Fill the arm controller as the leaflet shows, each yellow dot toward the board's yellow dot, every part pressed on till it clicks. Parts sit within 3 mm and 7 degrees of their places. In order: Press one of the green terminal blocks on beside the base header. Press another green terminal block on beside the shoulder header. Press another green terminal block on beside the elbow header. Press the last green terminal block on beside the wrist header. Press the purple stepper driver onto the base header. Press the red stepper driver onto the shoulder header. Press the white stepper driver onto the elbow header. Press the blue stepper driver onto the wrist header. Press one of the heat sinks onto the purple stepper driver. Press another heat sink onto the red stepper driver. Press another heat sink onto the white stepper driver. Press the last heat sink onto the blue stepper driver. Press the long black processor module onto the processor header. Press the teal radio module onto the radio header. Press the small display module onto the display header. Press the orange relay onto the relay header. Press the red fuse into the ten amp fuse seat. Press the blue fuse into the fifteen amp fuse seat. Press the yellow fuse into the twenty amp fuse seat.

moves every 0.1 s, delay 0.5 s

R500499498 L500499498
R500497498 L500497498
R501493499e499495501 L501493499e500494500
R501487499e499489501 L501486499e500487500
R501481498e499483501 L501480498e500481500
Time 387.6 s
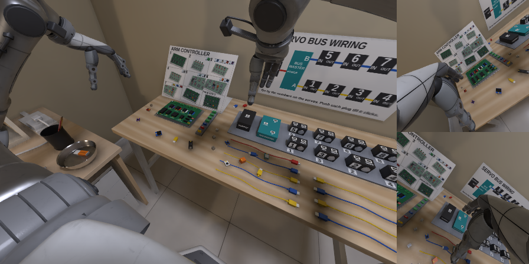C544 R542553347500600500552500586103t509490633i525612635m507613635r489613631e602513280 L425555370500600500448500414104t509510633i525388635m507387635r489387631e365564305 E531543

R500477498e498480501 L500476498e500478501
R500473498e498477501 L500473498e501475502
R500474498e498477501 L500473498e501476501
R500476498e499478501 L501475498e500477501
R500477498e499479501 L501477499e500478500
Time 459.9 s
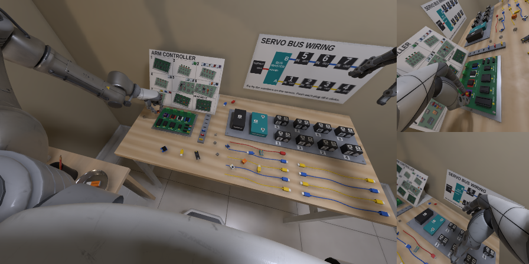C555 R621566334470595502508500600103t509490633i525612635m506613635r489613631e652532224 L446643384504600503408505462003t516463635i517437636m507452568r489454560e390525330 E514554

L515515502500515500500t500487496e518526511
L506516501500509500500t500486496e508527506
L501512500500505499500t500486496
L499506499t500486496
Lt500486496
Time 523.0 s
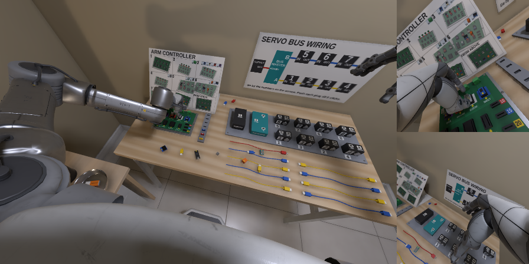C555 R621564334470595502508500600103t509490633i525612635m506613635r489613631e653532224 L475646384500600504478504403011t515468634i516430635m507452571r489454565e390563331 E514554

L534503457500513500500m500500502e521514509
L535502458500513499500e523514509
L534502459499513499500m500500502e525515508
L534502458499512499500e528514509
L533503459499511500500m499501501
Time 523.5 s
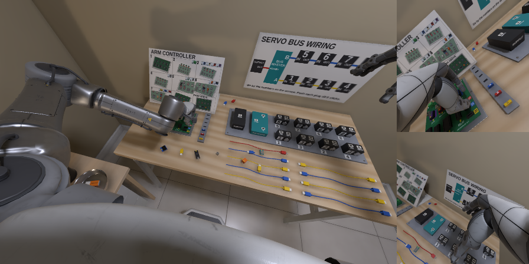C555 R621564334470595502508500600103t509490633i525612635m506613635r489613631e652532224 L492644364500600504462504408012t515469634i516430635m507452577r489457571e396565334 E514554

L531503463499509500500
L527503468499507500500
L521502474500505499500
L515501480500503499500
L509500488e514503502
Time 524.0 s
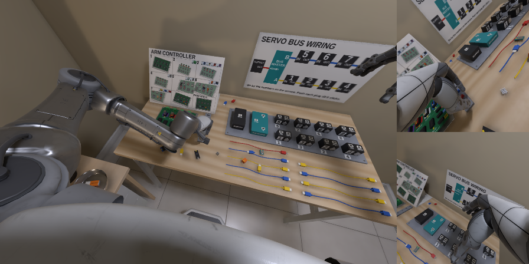C555 R621564334470595502508500600103t509490633i525612635m506613635r489613631e652532224 L509646343502600503443504418012t515469634i516430635m507452580r489456571e408573339 E514554

L504499494500501500500e509499502
hold
hold
L498499500
hold
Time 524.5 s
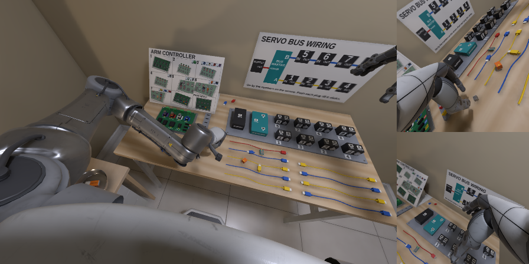C555 R621564334470595502508500600103t509490633i525612635m506613635r489613631e652532224 L521647329502600503435503424011t515469634i517430635m506453580r489456571e421581341 E514554

hold
hold
L499503499
L500510499
L501517499
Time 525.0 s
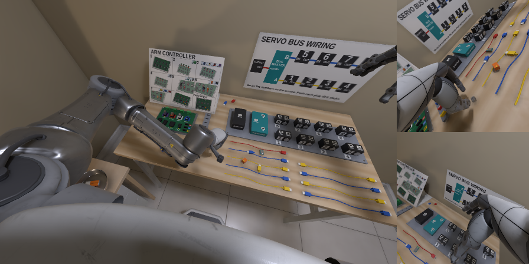C555 R621564334470595502508500600103t509490633i525612635m506613635r489613631e652532224 L522647329502600503435503424011t515469634i517430635m506453580r489456571e423581341 E514554

L501521499
L501519498
L500515498
L499510499t501497500i500502500
L499505500t501495500i500504500
L499502499
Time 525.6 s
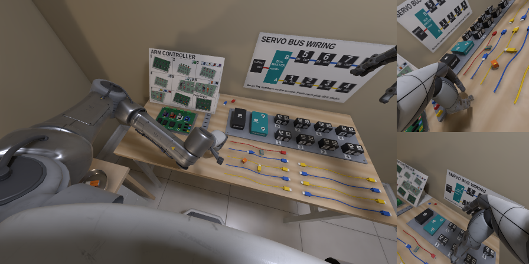C555 R621564334470595502508500600103t509490633i525612635m506613635r489613631e652532224 L522652329502600503435503424011t515469634i517430635m506453580r489456571e423583340 E514554

Lt501495500i500504500
L499501500t501494500i500504500
Lt501494500i500504500
Lt501493499i500505500
Lt501493499i500505500
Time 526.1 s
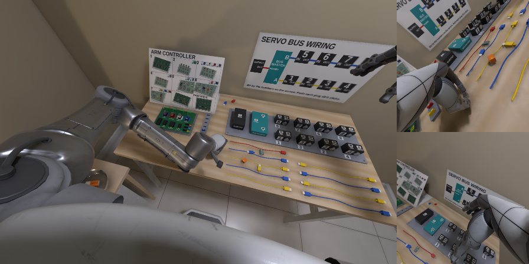C555 R621564334470595502508500600103t509490633i525612635m506613635r489613631e652532225 L523658328502600503434503425008t516468634i517433635m506453580r489456571e423588338 E514554

Lt500495499i500502499
Lt501490497i501507497m500500499r500500499
L499501500t501485495i502512495m501500496r500500497
L499495499t502484495i503514495
L498486499t501484495m500500497r500500497
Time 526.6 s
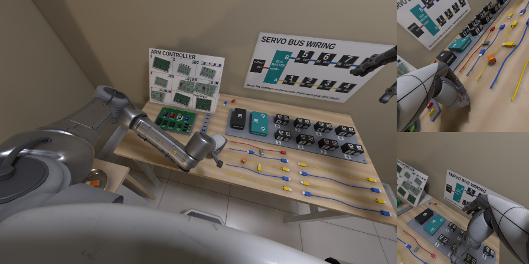C555 R621564334470595502508500600103t509490633i525612635m506613635r489613631e652532225 L523657328502600502434503425002t516464635i517438636m506453580r489456571e423588339 E514554

L497475501t501485495i502514495m500500497r500500497
L495466505500498500500t501485495m500500497r500500497e498476509
L489465515500495500500t501485495m500500497r500500497
L479472530500492500500t501485495m500500497r500499497
L470484541500490500500t501485495m500500497r500499497
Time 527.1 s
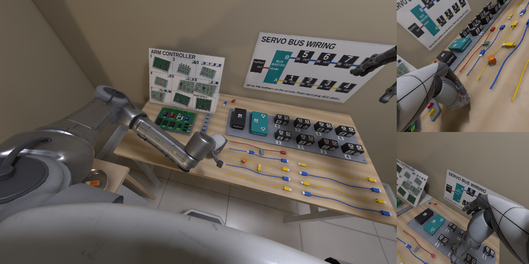C555 R621564334470595502508500600103t509490633i525612635m506613635r489613631e652532224 L523656328502600503434503425000t517461635i518439635m507453576r489456569e423588338 E514554

L466493546500489500500t501485495m500500497r500499497e469477496
L466498546500488500500t501486495m500500497
L467498546500487500500t501486495m500499498r499499498
L466499545500486500500t501486495m500499498
L466499544501487500500t501486495m500499499r500499499e481490493
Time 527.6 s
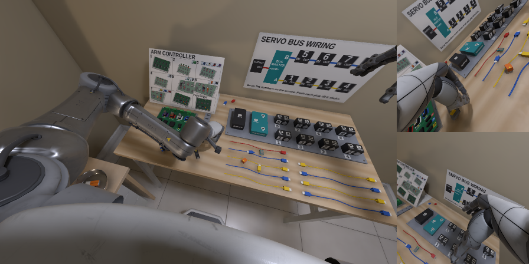C555 R621564334470595502508500600103t509490633i525612635m506613635r489613631e652532224 L517642337502600503441503419000t517461634i517438635m507453572r489456564e418578341 E514554

L466500544501488500500t501486495e484489494
L467500544501488500500t501486495r500499500e487491495
L470503540501490500500t501486496e490493496
L474508533501493500500t501486496
L481512524501495500500t501485496
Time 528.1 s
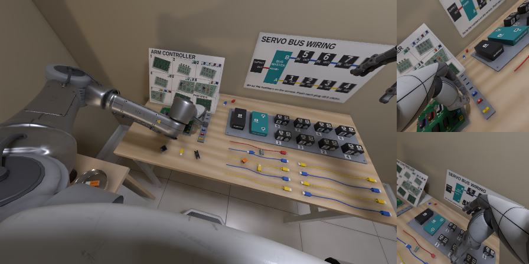C555 R621564334470595502508500600103t509490633i525612635m506613635r489613631e652532224 L500641361501600502460503408000t517461634i517438635m507452568r489454560e403569338 E514554

L489515512t501485495
L496513504500498500500t501485495
Lt501485495
Lt501486495
L500499499501500500500t501486495
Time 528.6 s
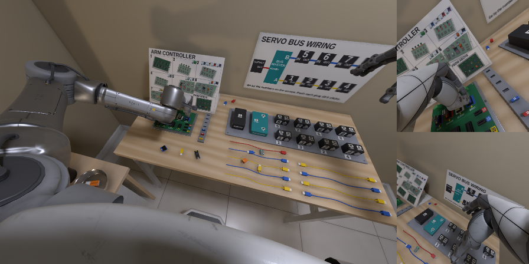C555 R621564334470595502508500600103t509490633i525612635m506613635r489613631e652532224 L486644381501600503476503403000t517462635i517439635m507452568r489453560e397565335 E514554

Lt501486495i503515494
Lt501486495
Lt501486495
Lt501485495i502514495
Lt501485495
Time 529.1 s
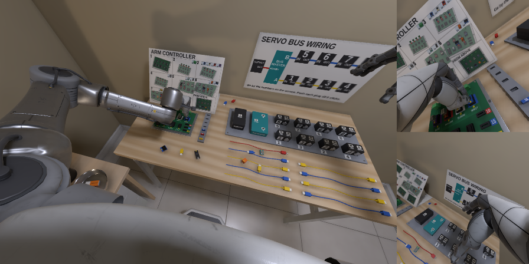C555 R621564334470595502508500600103t509490633i525612635m506613635r489613631e652532224 L484648384500600503478503402000t517461634i517439635m507452568r489453560e397568335 E514554

Lt501485495
Lt501485495
L498500498500499500500t501485495
L498501498501496500500t501485495
L498502498501496500500t501485495
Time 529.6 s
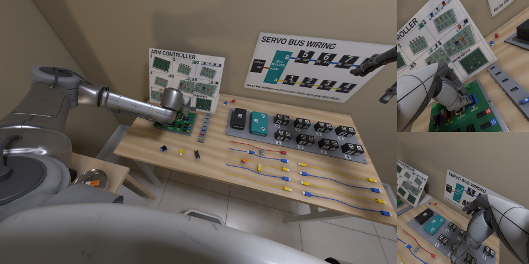C555 R621564334470595502508500600103t509490633i525612635m506613635r489613631e652532224 L485648384500600503478503402000t516462634i518439635m507452568r489453560e397568335 E514554

L499505498t501485495
L499505499t501485495
L499504499t502485495
L499502499t502485495
L499502499t502485495
L499502499t502485495
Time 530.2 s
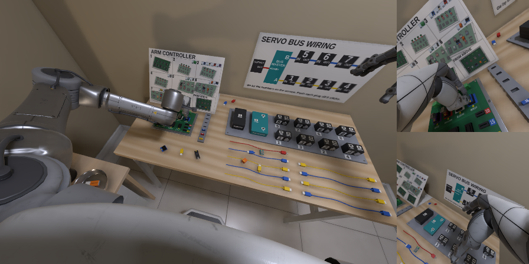C555 R621564334470595502508500600103t509490633i525612635m506613635r489613631e652532224 L484649383500600504482504402000t517462634i518439635m507452568r489453560e397569334 E514554

L499502499t502486495
Lt502486496
hold
hold
L499500499t501493498i501507498
